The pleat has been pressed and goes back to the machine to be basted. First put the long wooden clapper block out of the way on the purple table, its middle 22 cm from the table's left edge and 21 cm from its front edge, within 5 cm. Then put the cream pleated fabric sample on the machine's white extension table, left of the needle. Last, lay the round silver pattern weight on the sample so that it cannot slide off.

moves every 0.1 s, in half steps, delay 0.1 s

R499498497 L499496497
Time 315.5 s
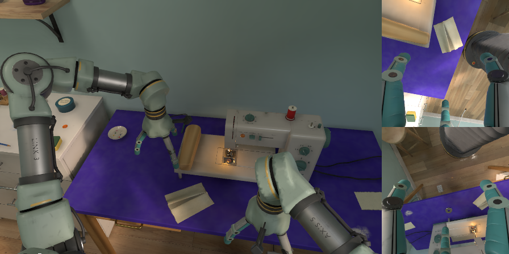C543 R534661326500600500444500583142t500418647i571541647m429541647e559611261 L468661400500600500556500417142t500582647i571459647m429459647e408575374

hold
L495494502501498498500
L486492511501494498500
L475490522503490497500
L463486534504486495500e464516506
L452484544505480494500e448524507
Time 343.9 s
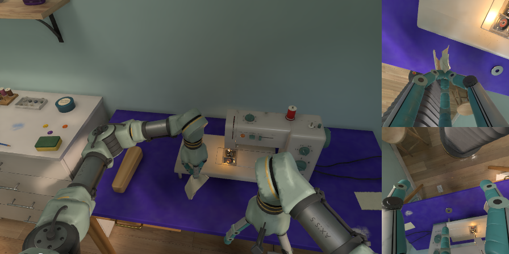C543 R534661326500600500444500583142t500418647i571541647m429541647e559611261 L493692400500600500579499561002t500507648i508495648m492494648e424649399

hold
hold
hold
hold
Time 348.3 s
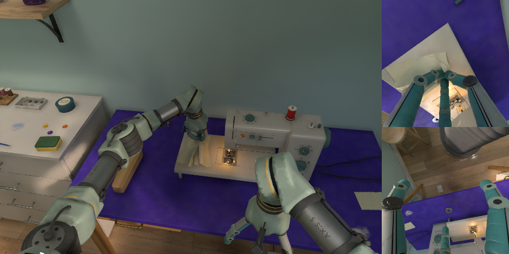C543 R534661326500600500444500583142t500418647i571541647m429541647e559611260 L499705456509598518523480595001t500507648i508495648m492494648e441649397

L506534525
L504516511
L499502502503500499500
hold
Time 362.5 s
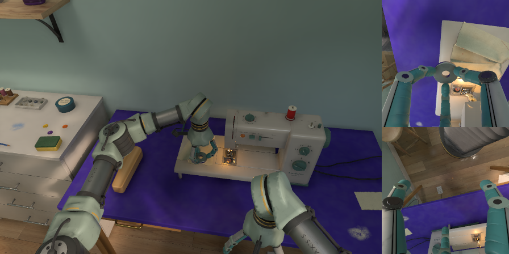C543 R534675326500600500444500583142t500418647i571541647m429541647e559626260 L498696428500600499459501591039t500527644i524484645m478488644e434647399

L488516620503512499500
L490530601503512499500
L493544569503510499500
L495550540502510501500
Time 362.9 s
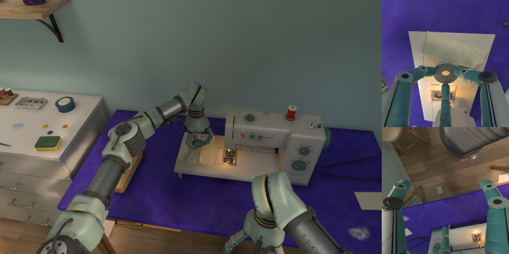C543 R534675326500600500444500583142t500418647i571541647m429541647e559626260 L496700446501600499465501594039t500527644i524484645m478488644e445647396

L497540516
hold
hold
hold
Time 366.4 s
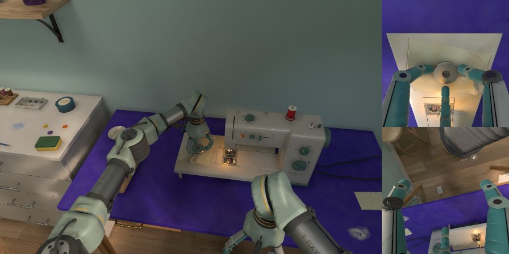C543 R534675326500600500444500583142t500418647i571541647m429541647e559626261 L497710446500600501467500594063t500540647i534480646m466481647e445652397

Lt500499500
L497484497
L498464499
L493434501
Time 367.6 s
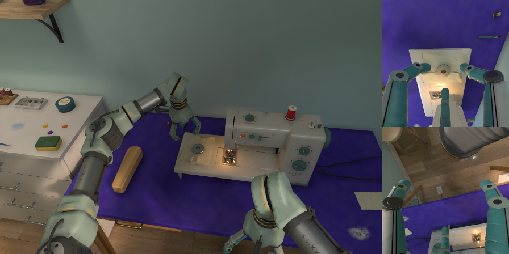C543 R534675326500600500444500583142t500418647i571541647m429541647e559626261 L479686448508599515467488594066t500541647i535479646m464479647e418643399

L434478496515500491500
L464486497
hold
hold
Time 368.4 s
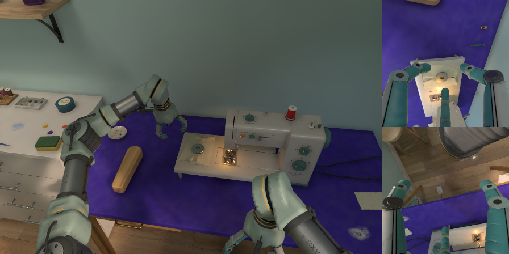C543 R534675326500600500444500583142t500418647i571541647m429541647e559626260 L471683448511597521466484593066t500541647i535479646m464479647e407644398

L498496499
hold
hold
hold
hold
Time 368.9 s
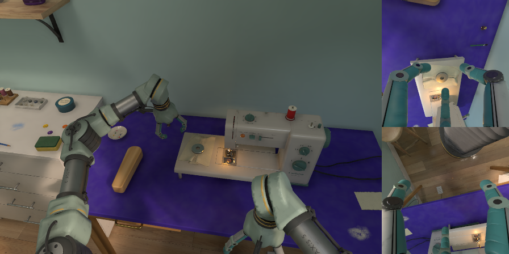C543 R534675326500600500444500583142t500418647i571541647m429541647e559626260 L471683448511597521466484593066t500541647i535479646m464479647e407644398

hold
hold
hold
hold
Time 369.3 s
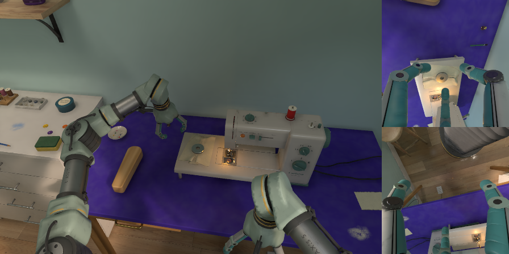C543 R534675326500600500444500583142t500418647i571541647m429541647e559626260 L471683448511597521466484593066t500541647i535479646m464479647e407644398

hold
hold
hold
hold
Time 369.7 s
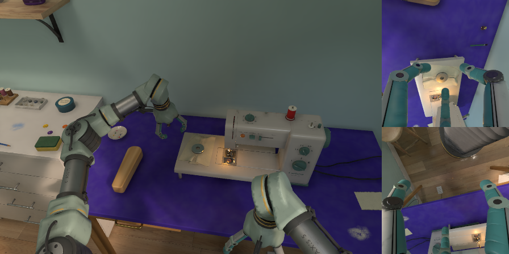C543 R534675326500600500444500583142t500418647i571541647m429541647e559626260 L471683448511597521466484593066t500541647i535479646m464479647e407644398

done
